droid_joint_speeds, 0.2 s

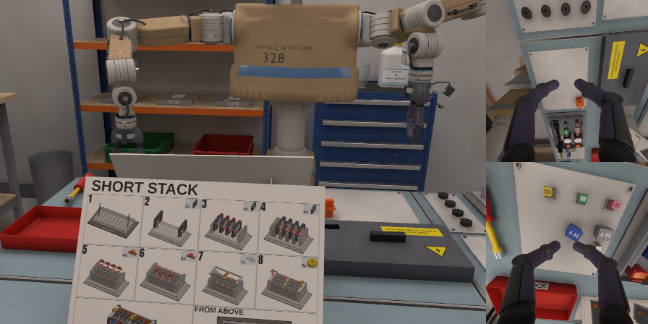R joints 87 66 -114 92 -64 -2 17, 335 -478 70, -1 0 -100, -16 99 0, 19, tips 0 -19 145, 0 17 146. L joints 119 48 -119 117 -75 13 -25, 347 330 226, 0 0 -100, 100 0 0, 24, tips 0 20 146, 0 -20 146. Torso joints 628. Base. Camera 1551 26 537, -94 -12 -32, -13 99 1

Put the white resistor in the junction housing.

[-0.12, -0.54, 0.18, 0.13, -0.08, -0.15, 0.61, 0.82, 0.000, 0.000, 0.000, 0.000, 0.000, 0.000, 0.00, 0.00, 0.00, 0.01, 0.00, 0.00, 0.01, 0.81, 0.000, 0.000, 0.000, 0.000, 0.000, 0.000, 0.000, 0.000, 0.000, 0.00]
